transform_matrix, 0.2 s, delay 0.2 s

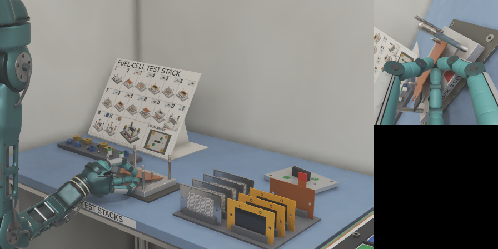R 454 176 39, 96 19 -20, -20 -5 -98, 7, tips 0 -12 151, 10 6 151, -11 6 153. Base. Camera -216 -1256 641, 49 83 -27, 86 -51 0
matrix: 0.194 -0.196 0.961 0.454 -0.981 -0.052 0.187 0.176 0.013 -0.979 -0.202 0.039; gripper: 0.007; thumb: 0.000 -0.012 0.151; index: 0.010 0.006 0.151; middle: -0.011 0.006 0.153
base: 0.000 0.000 0.000

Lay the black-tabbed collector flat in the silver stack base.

matrix: 0.194 -0.194 0.962 0.451 -0.981 -0.051 0.188 0.171 0.012 -0.980 -0.200 0.072; gripper: 0.020; thumb: 0.000 -0.017 0.152; index: 0.016 0.009 0.152; middle: -0.017 0.009 0.152
